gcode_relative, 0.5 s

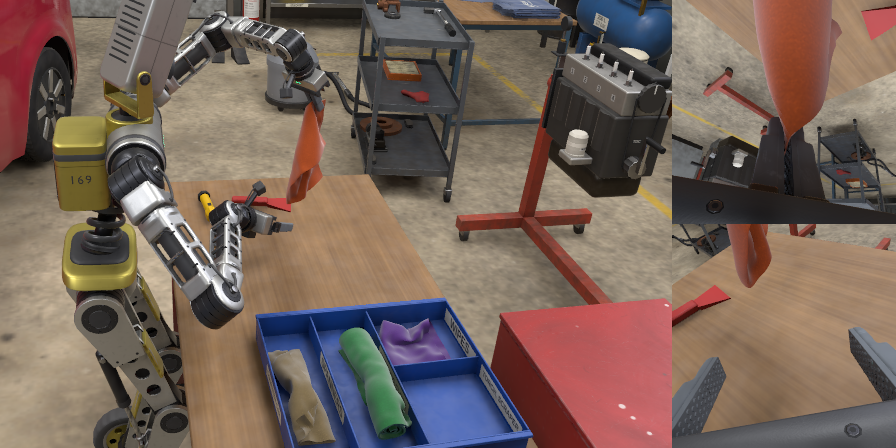R 372 5 156, 62 65 -44, 72 -69 0, 100. L 508 147 410, 43 31 -85, -58 82 0, 3. Base. Camera 67 -1705 1130, 24 84 -49, 97 -23 7

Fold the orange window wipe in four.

T2 G91 G1 X0.0 Y0.0 Z0.0 A0.0 B0.0 C0.0 S0.0
